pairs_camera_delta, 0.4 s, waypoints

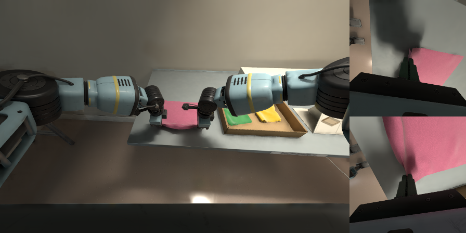R 127 48 634, 0 52 85, 7 -85 52, 2. L -80 37 648, 1 52 86, 6 -85 52, 2. Base. Head 0 49. Camera 559, 0 -66 -75

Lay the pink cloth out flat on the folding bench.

R: position x=+0 y=-3 z=-1 rotation rx=+0.2 ry=+0.0 rz=+0.0 grip=-1 | L: position x=+0 y=-3 z=-1 rotation rx=+0.1 ry=+0.0 rz=+0.0 grip=-2 | base forward=+0 left=+0 turn_left=+0.0
